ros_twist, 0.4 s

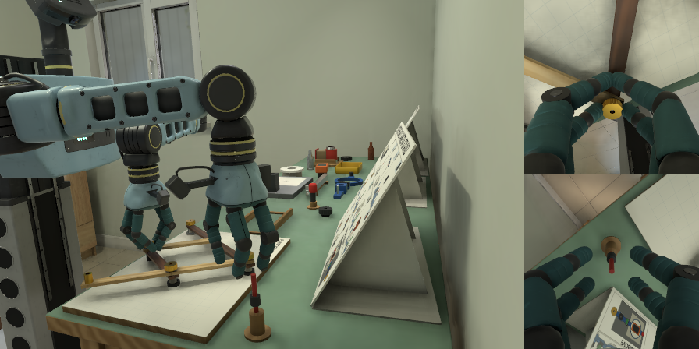R 600 -373 113, 0 0 -100, -70 71 0, 35, tips 19 -26 131, 19 26 131, -19 26 131, -19 -27 131. L 347 -167 43, 0 0 -100, -62 -79 0, 0, tips 18 6 130, 19 -5 130, -19 -15 131, -19 17 131. Base. Camera 743 -838 326, -22 96 -20, 98 21 -5

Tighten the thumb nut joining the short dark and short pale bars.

right_twist: {linear: {x: 0.000, y: 0.000, z: 0.000}, angular: {x: 0.00, y: 0.00, z: 0.00}}
right_gripper: {position: 0.035}
right_thumb: {thumb_x: 0.000, thumb_y: 0.000, thumb_z: 0.000}
right_index: {index_x: 0.000, index_y: 0.000, index_z: 0.000}
right_middle: {middle_x: 0.000, middle_y: 0.000, middle_z: 0.000}
right_ring: {ring_x: 0.000, ring_y: 0.000, ring_z: 0.000}
left_twist: {linear: {x: -0.010, y: -0.010, z: 0.000}, angular: {x: 0.01, y: 0.00, z: -0.72}}
left_gripper: {position: 0.000}
left_thumb: {thumb_x: 0.000, thumb_y: 0.000, thumb_z: 0.000}
left_index: {index_x: 0.000, index_y: 0.000, index_z: 0.000}
left_middle: {middle_x: 0.000, middle_y: 0.000, middle_z: 0.000}
left_ring: {ring_x: 0.000, ring_y: 0.000, ring_z: 0.000}
cmd_vel: {linear: {x: 0.000, y: 0.000}, angular: {z: 0.000}}
